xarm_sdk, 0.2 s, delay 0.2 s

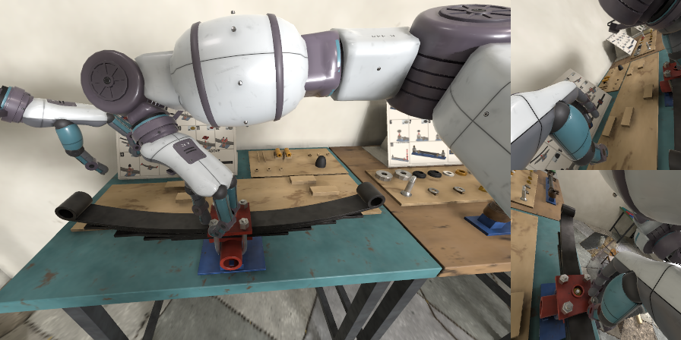R 541 53 121, 0 0 -100, -61 -79 0, 12, tips 21 38 153, 33 72 155, 9 69 155. L 718 298 170, 17 -20 -97, -63 73 -26, 57, tips 21 -19 153, 30 -97 155, 6 -96 155. Base. Head -4 31. Camera 271 -7 391, 85 -6 -52, -7 -100 0
right.set_servo_cartesian([541.0, 53.0, 121.5, -180.0, -0.2, -37.6])
right.set_gripper_position(86)
right.move_thumb(21.1, 38.2, 153.0)
right.move_index(33.5, 72.5, 154.6)
right.move_middle(9.2, 68.9, 154.7)
left.set_servo_cartesian([718.3, 297.8, 169.7, -164.8, 0.0, -139.3])
left.set_gripper_position(407)
left.move_thumb(21.3, -19.0, 152.9)
left.move_index(29.9, -96.7, 154.8)
left.move_middle(5.8, -96.1, 154.7)
base.move(0.0, 0.0, 0.0)
head.move(-4.0, 31.0)

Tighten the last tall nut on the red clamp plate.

right.set_servo_cartesian([541.8, 53.2, 121.5, -180.0, -0.2, -49.1])
right.set_gripper_position(0)
right.move_thumb(22.3, 47.0, 150.9)
right.move_index(32.5, 66.1, 152.6)
right.move_middle(8.2, 64.9, 152.6)
left.set_servo_cartesian([718.5, 298.0, 169.5, -164.8, 0.0, -139.3])
left.set_gripper_position(405)
left.move_thumb(21.3, -19.3, 152.8)
left.move_index(29.8, -96.6, 154.8)
left.move_middle(5.8, -96.0, 154.7)
base.move(-0.1, -0.1, 0.0)
